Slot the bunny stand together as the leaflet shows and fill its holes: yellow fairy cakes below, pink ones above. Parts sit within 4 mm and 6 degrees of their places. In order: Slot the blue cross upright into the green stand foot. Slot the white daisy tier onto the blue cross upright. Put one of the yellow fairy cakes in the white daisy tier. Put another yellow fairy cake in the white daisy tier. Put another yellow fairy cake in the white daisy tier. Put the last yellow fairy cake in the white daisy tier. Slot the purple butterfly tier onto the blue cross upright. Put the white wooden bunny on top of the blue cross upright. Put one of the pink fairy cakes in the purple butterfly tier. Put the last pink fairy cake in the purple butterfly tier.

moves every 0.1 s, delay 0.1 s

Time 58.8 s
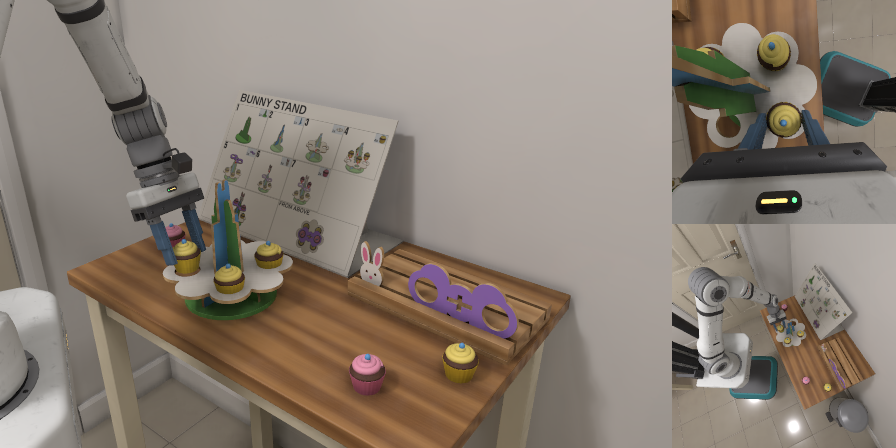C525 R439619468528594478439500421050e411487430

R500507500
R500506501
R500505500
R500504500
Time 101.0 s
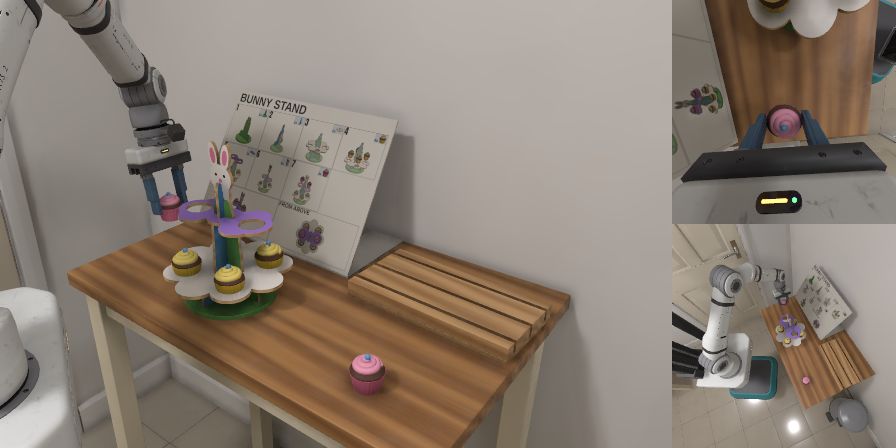C525 R421616514514598489437500422049e405501447

R521455469500507500500
R524457465500508500500
R525464461500508500500
R527470458499508500500
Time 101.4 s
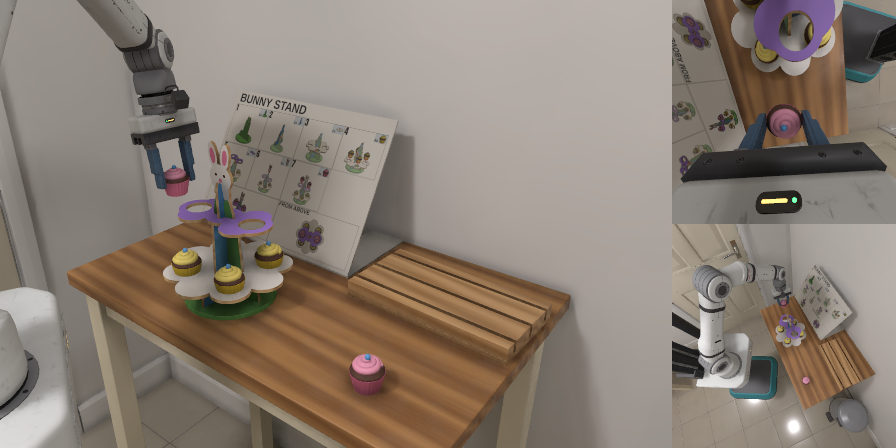C525 R429598502513598488430500429049e408488432

R528476455499508500500
R527483455499507500500
R519501466499505500500
R511516481
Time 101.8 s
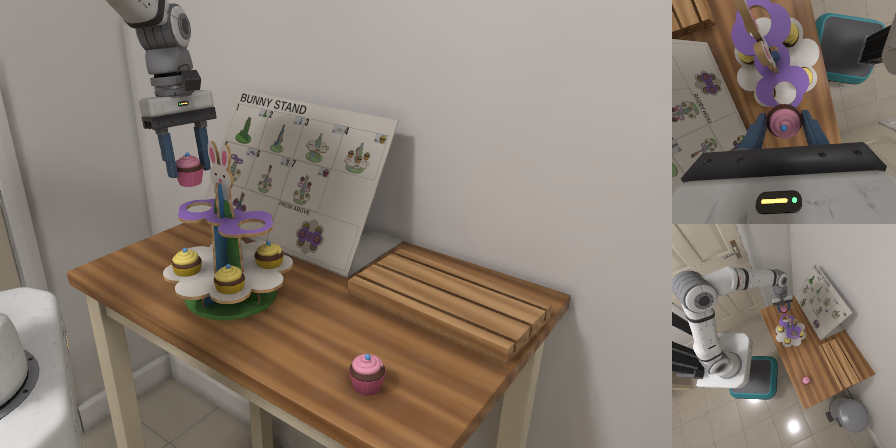C525 R441588484511598487422500437049e411480417

R504522494499501499500
R501517500
R499508500
hold
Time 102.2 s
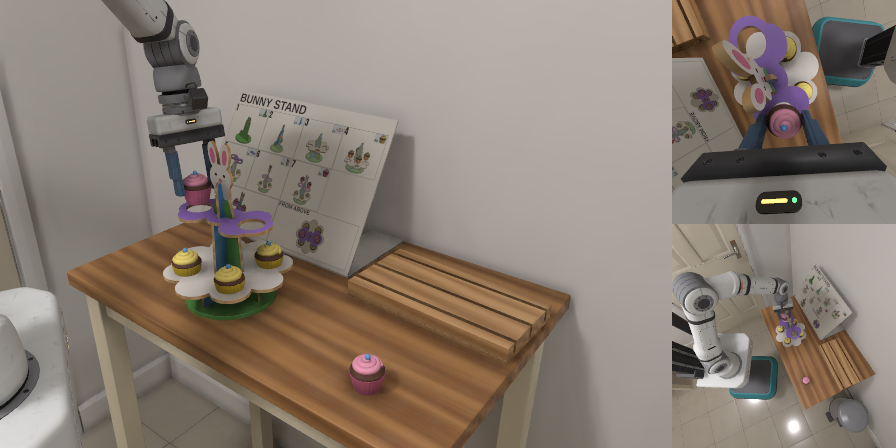C525 R443595479511598485421500439049e412480417

R500500500
hold
R500500501
R500502502501501501500
R501503503
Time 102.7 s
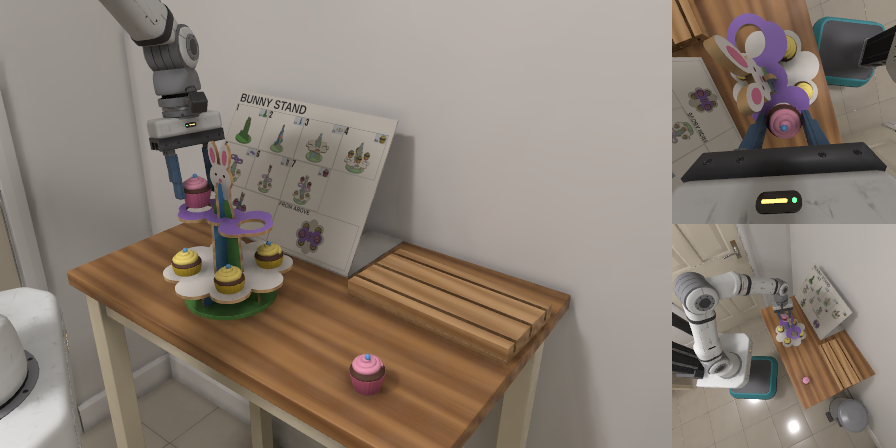C525 R443595479511598485421500439049e412481418

R501505502
R501506501501500500500
R500507500
R500507500
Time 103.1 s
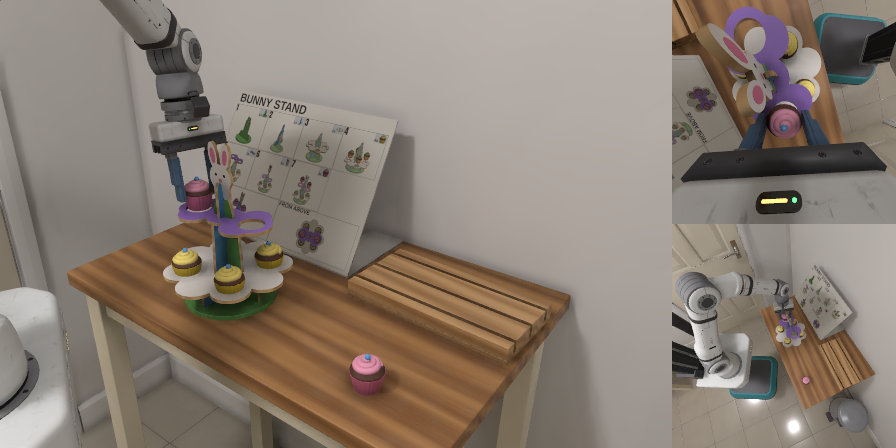C525 R444597480510599486420500439049e413481419

R500505500
R500504500
hold
hold
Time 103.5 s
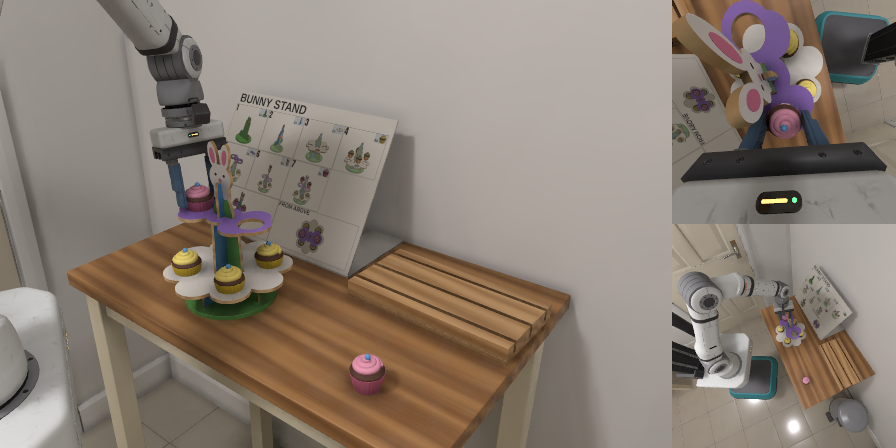C525 R444600480510599487420500439049e414482420

hold
R500500501500500500523
hold
R501500500
hold
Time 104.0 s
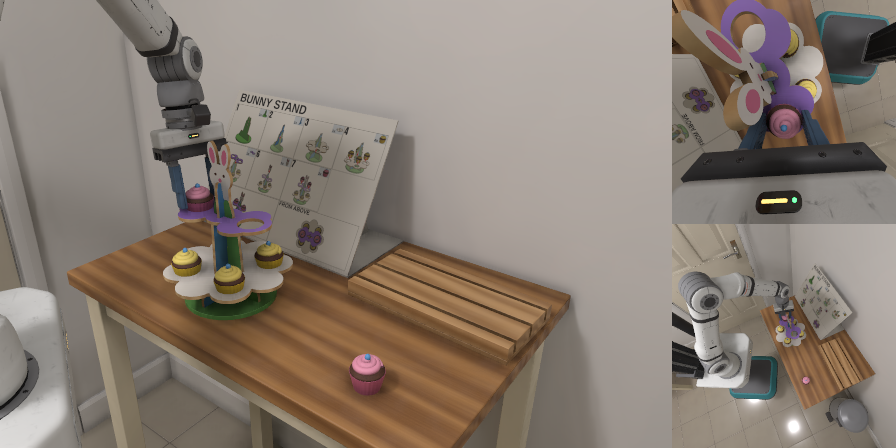C525 R444600480510599487420500439050e414482421

hold
hold
hold
hold
R500486500
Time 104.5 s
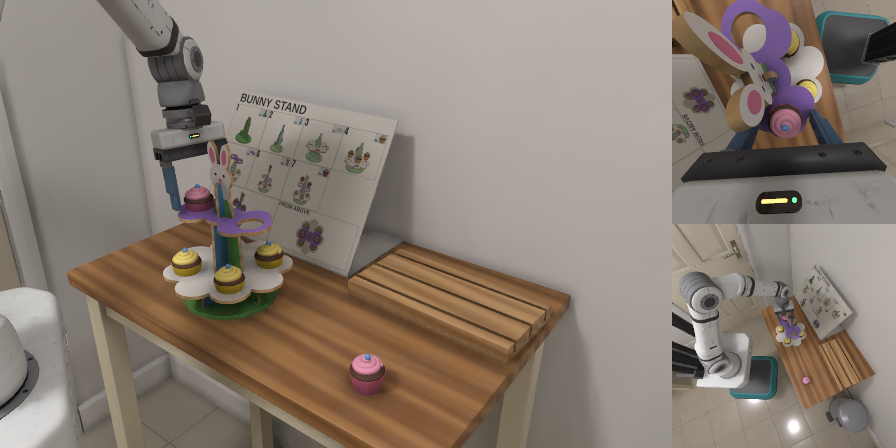C525 R444600480510599487420500439072e414482420

R501472499
R506461495501500501500
R513461489501500502500
R527473480502500504500
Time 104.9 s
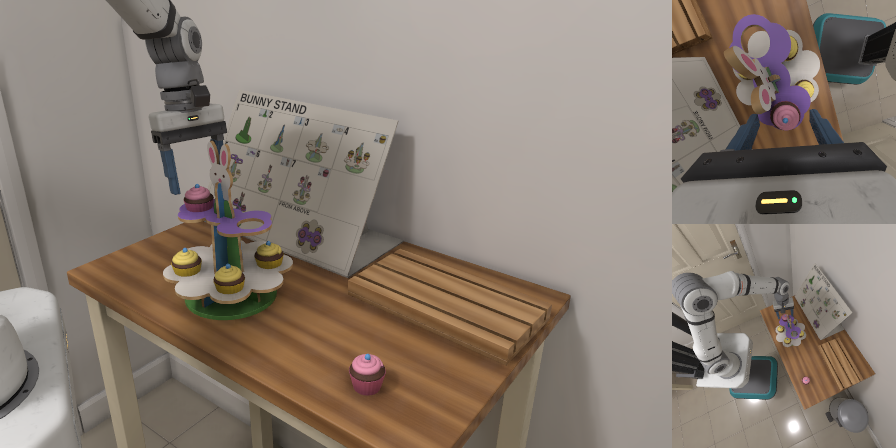C525 R445591479510599487421500439072e412479415

R538488472503499506500
R545499467504499507500
R546501467504500507500
R545501466504500507500
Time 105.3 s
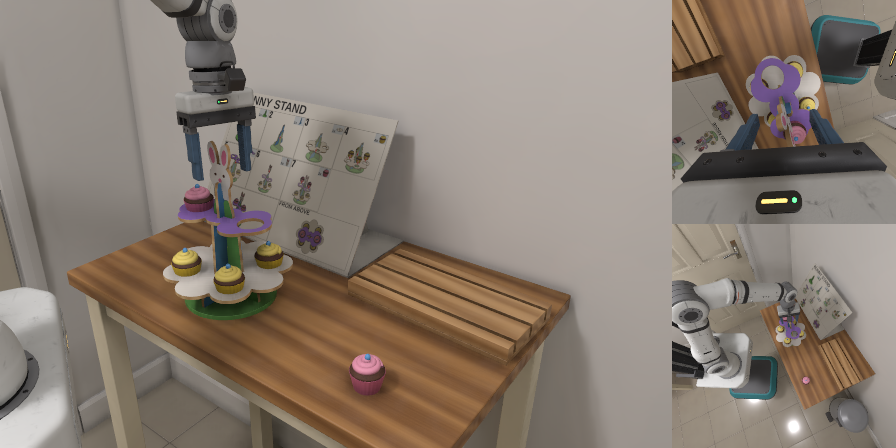C525 R459584469502600492421497439072e416477406

R545501465504500507500
R545503466504500506500
R544505467504500506500
R541508466504500506500
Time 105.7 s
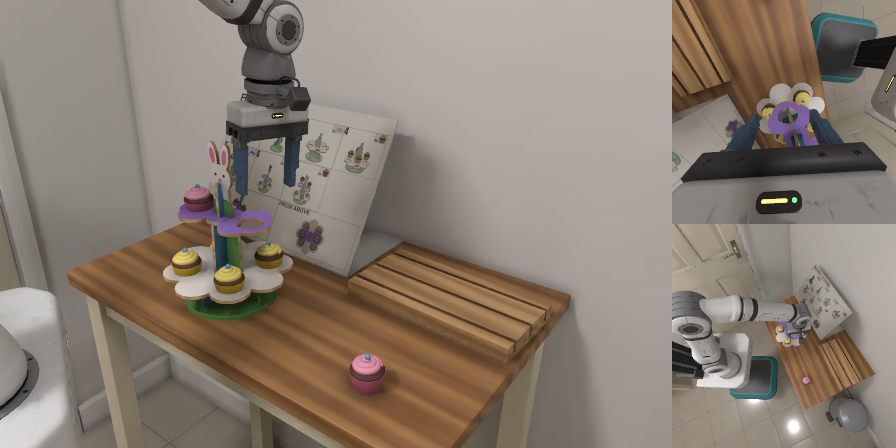C525 R478585456492600498422492438072e425477401

R539511464505500505500
R537516463506500504500
R534521464507500504500
R531527464507501503500
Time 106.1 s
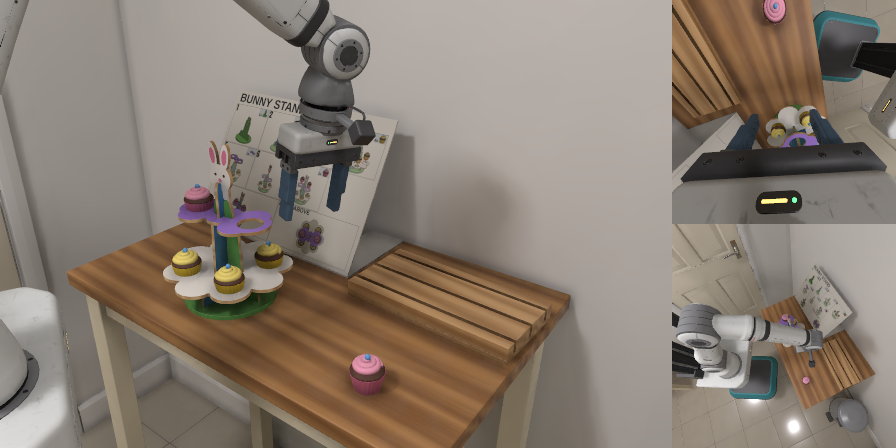C525 R494589441484599505422491438072e436480398

R528530463507501502500
R523533463507501501500
R521536465508501501500
R517538468508502500500
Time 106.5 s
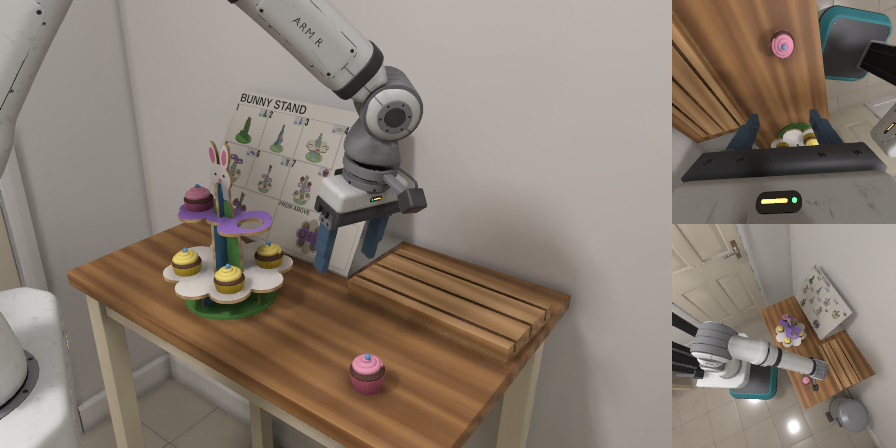C525 R506601426480597516422494438072e449486393

R514538471507502500500
R508534479505501500500
R503527489
R500516496
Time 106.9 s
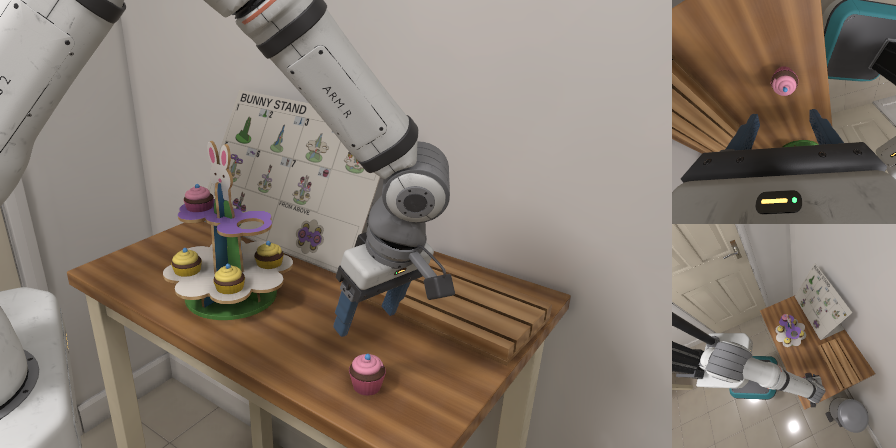C525 R512617415479594526421500439072e461493387

R499505499500500499500
R500500500
hold
hold
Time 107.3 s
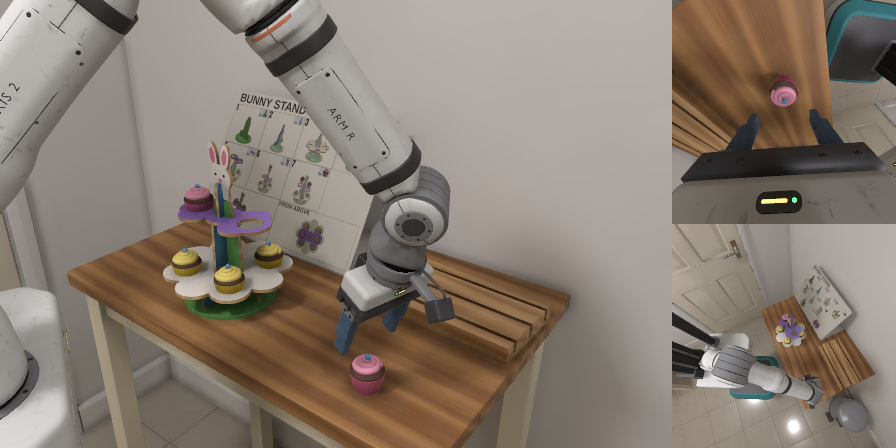C525 R512621414480594527421500439072e463495387

hold
R501508497
R502517495500501500500
R501524496
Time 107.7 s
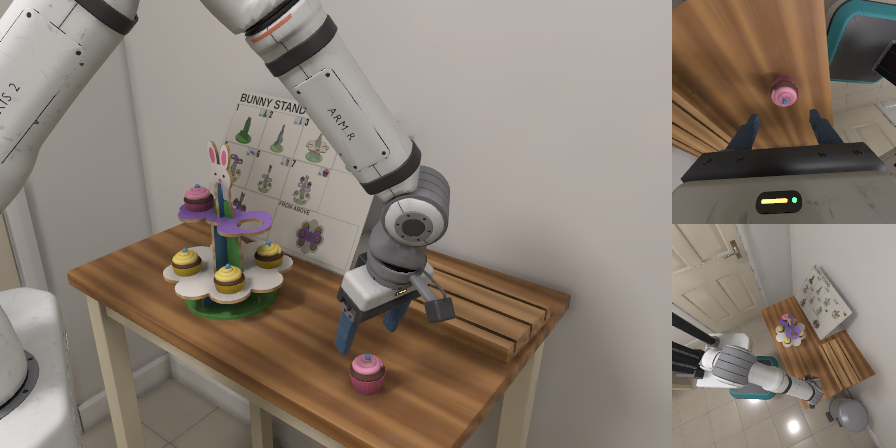C525 R512622414480594527421501439072e464495387

R500525498
R499524500
R500521501
R500512501
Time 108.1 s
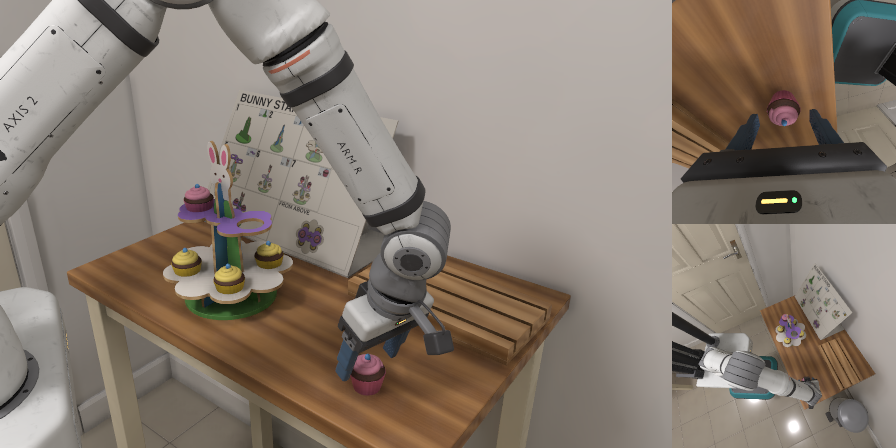C525 R512632413480594527420500439072e469501387

hold
R499500500
hold
R500500500499500500475
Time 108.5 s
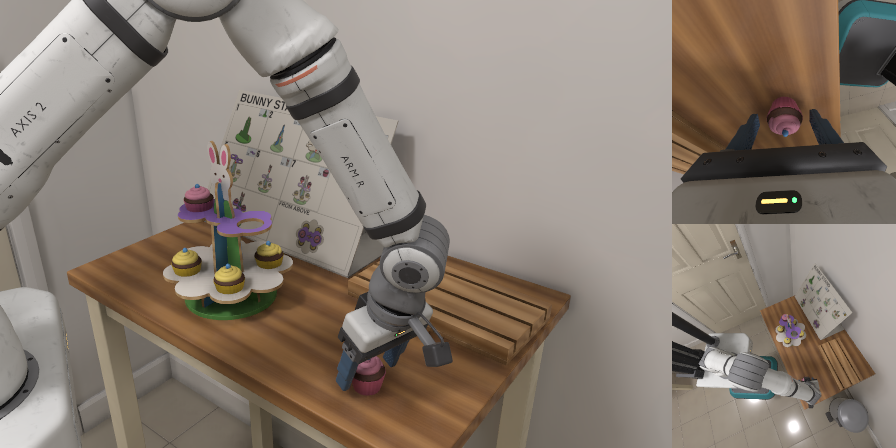C525 R512635413480594527420500439072e471503388

hold
R500500500500500500500
hold
hold
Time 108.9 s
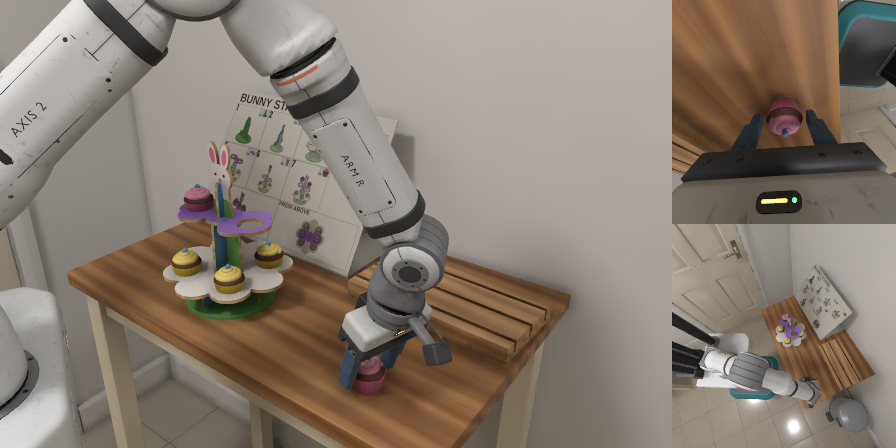C525 R512635413480594526420500439058e471503388

hold
R500498500
R500491499500500500497
R500482499
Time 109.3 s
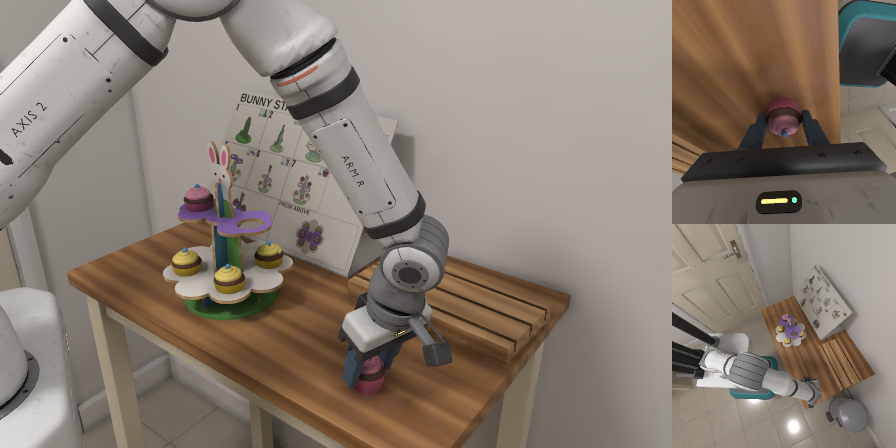C525 R512635413480594526420500439050e471503388

R499475499
R499473500
R500477500
R500482500
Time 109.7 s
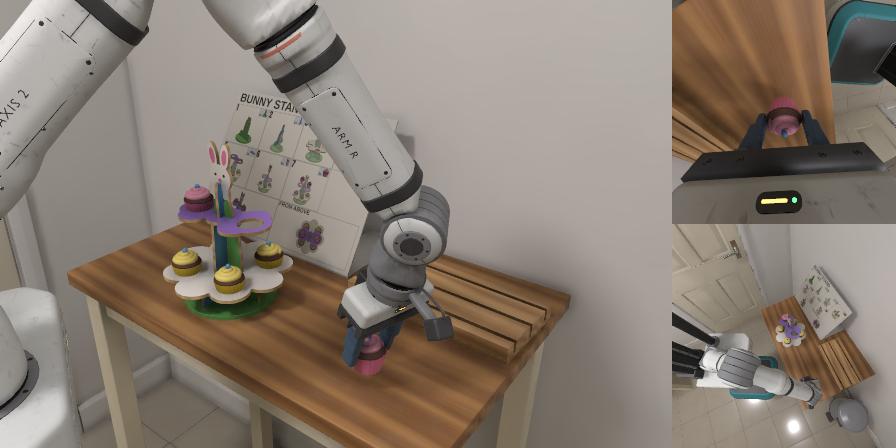C525 R512625413480594526420500439050e466498387

R500490500
R500496500
hold
hold
R492493507500498500500
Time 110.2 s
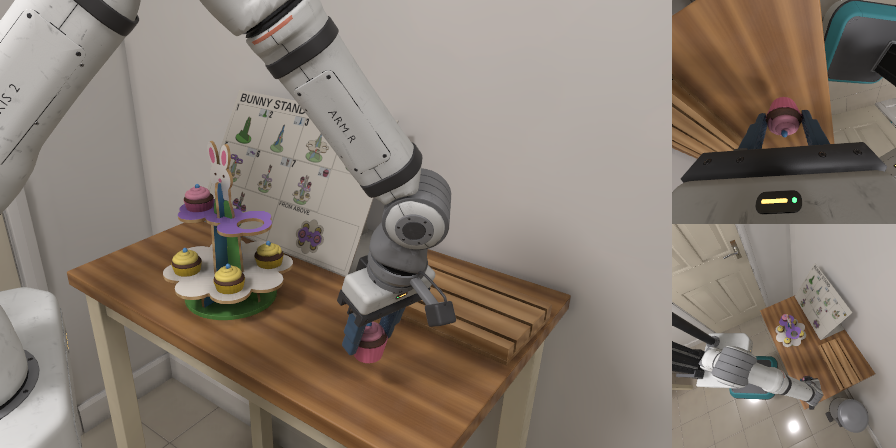C525 R512621413480594526420500439050e463495387

R483487516500495500500
R474480526500493500500
R469477532500492500500
R468475536500492500500
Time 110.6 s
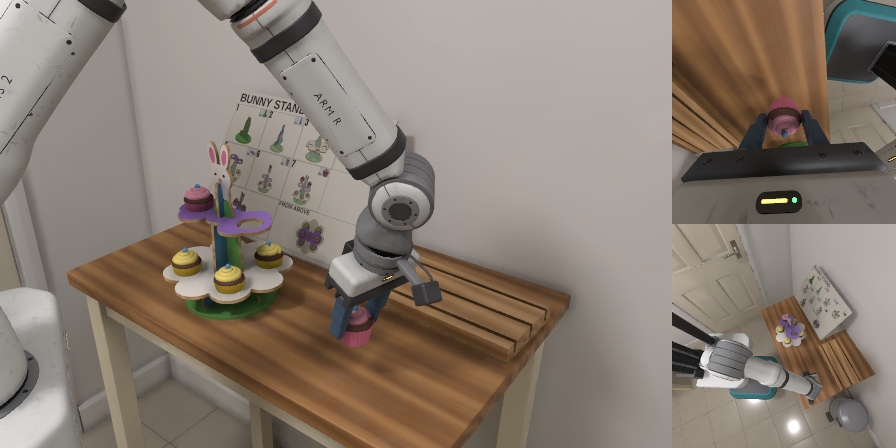C525 R506617419479594525424500435050e458491389

R468475537500492501500
R468474537501493501500
R469473537501494501500
R468472536500495500500
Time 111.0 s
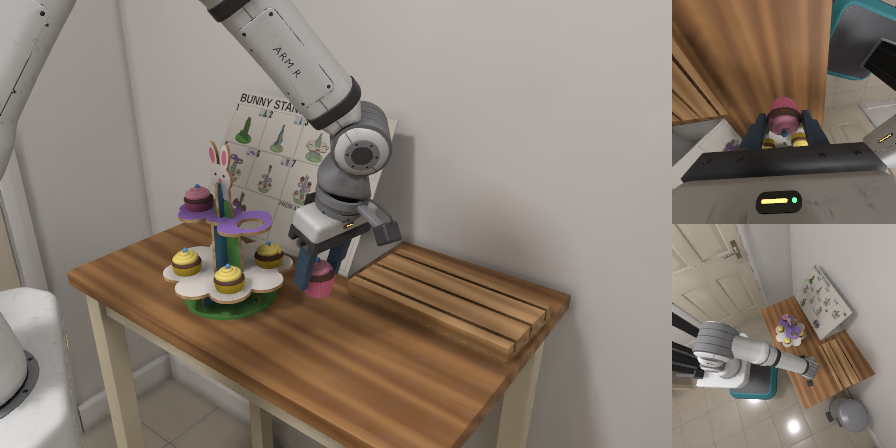C525 R493607433476594522432500427050e446485395

R467472536500495500500
R468472537501496501500
R469472537501497501500
R471474538
